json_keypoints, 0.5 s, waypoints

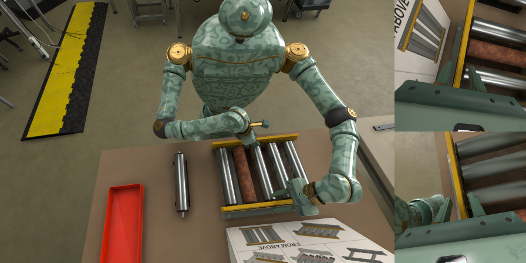R 416 90 890, -7 56 -82, 99 13 0, 40. L 674 128 891, 8 -59 -80, -99 -12 0, 40. Base. Camera 781 -136 1583, -50 -3 -87, -2 100 -2
{"right": {"points": [424.9, 22.2, 988.6, 386.4, 86.1, 889.9, 445.9, 93.7, 889.9]}, "left": {"points": [665.1, 198.9, 987.3, 644.6, 124.1, 890.9, 704.2, 131.6, 891.2]}, "base": [0.0, 0.0, 0.000]}

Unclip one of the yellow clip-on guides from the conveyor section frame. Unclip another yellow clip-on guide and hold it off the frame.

{"right": {"points": [424.9, 21.8, 989.0, 406.3, 88.3, 890.4, 426.1, 90.8, 890.3]}, "left": {"points": [665.1, 199.2, 987.5, 664.5, 126.9, 891.2, 684.3, 129.3, 891.3]}, "base": [0.2, -0.3, 0.000]}
